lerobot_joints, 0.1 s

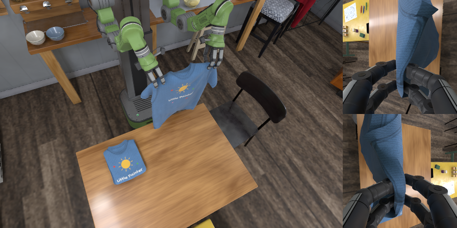R joints -4 6 84 51 75 -149 70, 594 -109 500, 42 25 -87, 90 0 44, 0, tips 18 -3 146, 18 10 149, -18 7 148, -18 -8 148. L joints 6 5 86 49 81 -151 65, 594 176 499, 42 -25 -87, -90 0 -44, 0, tips 19 5 147, 18 -10 149, -18 -9 148, -18 5 147. Torso joints 814. Base. Camera 1115 -345 1205, -43 27 -86, 44 90 6
{"right_j1.pos": -3.6, "right_j2.pos": 5.6, "right_j3.pos": 83.9, "right_j4.pos": 50.9, "right_j5.pos": 75.0, "right_j6.pos": -148.9, "right_j7.pos": 69.8, "right_grip.pos": 0, "right_thumb_x.pos": 17.8, "right_thumb_y.pos": -2.7, "right_thumb_z.pos": 146.4, "right_index_x.pos": 18.4, "right_index_y.pos": 10.2, "right_index_z.pos": 148.9, "right_middle_x.pos": -18.4, "right_middle_y.pos": 7.1, "right_middle_z.pos": 147.8, "right_ring_x.pos": -18.4, "right_ring_y.pos": -7.6, "right_ring_z.pos": 148.1, "left_j1.pos": 5.6, "left_j2.pos": 4.9, "left_j3.pos": 85.9, "left_j4.pos": 48.7, "left_j5.pos": 80.5, "left_j6.pos": -150.6, "left_j7.pos": 64.7, "left_grip.pos": 0, "left_thumb_x.pos": 19.0, "left_thumb_y.pos": 5.0, "left_thumb_z.pos": 147.4, "left_index_x.pos": 18.4, "left_index_y.pos": -9.9, "left_index_z.pos": 148.6, "left_middle_x.pos": -18.4, "left_middle_y.pos": -9.1, "left_middle_z.pos": 147.5, "left_ring_x.pos": -18.4, "left_ring_y.pos": 5.0, "left_ring_z.pos": 147.5, "t1.pos": 814.0, "forward.pos": 0.0, "left.pos": 0.0, "turn_left.pos": 0.0}

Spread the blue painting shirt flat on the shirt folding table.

{"right_j1.pos": -3.6, "right_j2.pos": 6.4, "right_j3.pos": 83.1, "right_j4.pos": 50.6, "right_j5.pos": 74.7, "right_j6.pos": -148.6, "right_j7.pos": 69.5, "right_grip.pos": 0, "right_thumb_x.pos": 18.3, "right_thumb_y.pos": 24.7, "right_thumb_z.pos": 128.4, "right_index_x.pos": 18.4, "right_index_y.pos": -33.4, "right_index_z.pos": 118.7, "right_middle_x.pos": -18.4, "right_middle_y.pos": -33.7, "right_middle_z.pos": 118.6, "right_ring_x.pos": -18.4, "right_ring_y.pos": 33.2, "right_ring_z.pos": 119.2, "left_j1.pos": 5.5, "left_j2.pos": 5.7, "left_j3.pos": 85.0, "left_j4.pos": 48.4, "left_j5.pos": 80.2, "left_j6.pos": -150.2, "left_j7.pos": 64.4, "left_grip.pos": 0, "left_thumb_x.pos": 18.6, "left_thumb_y.pos": -24.3, "left_thumb_z.pos": 128.9, "left_index_x.pos": 18.4, "left_index_y.pos": 33.5, "left_index_z.pos": 119.4, "left_middle_x.pos": -18.4, "left_middle_y.pos": 30.7, "left_middle_z.pos": 120.4, "left_ring_x.pos": -18.4, "left_ring_y.pos": -33.4, "left_ring_z.pos": 118.6, "t1.pos": 814.0, "forward.pos": -0.4, "left.pos": 0.0, "turn_left.pos": 0.0}
